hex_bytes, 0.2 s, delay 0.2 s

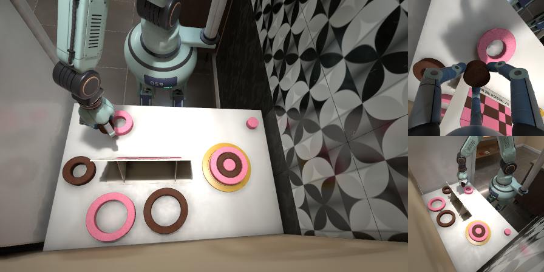R -227 691 317, -1 100 0, 98 1 18, 44, tips 0 -28 146, 27 16 146, -26 15 146. Base. Camera 792, 15 91 40, 99 -17 0

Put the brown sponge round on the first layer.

8059CD7F17FC7F983FCC3800800800800800800800800800800800800
